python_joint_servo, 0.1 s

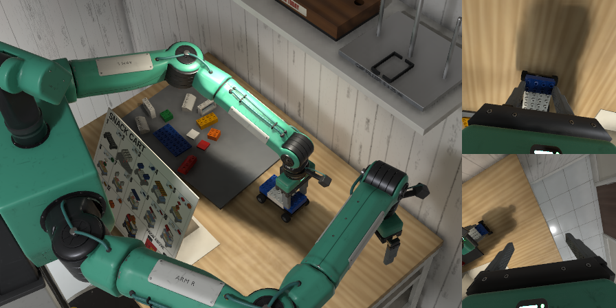R joints 97 55 -95 83 -86 92 -152, 655 -413 321, 0 0 -100, 0 -100 0, 110. L joints 80 -2 -108 60 90 -69 -8, 642 -82 72, 0 0 -100, -95 -32 0, 57. Torso joints 728. Base. Camera 116 -1002 1580, 22 59 -78, 90 -42 -6
right.servo_j([1.701, 0.961, -1.652, 1.452, -1.503, 1.604, -2.653])
right.gripper.move(0.110)
left.servo_j([1.398, -0.031, -1.893, 1.043, 1.575, -1.211, -0.142])
left.gripper.move(0.057)
torso.move(0.728)
base.move(0.000, 0.000, 0.000)

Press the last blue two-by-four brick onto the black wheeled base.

left.servo_j([1.393, -0.033, -1.894, 1.037, 1.573, -1.208, -0.145])
left.gripper.move(0.047)
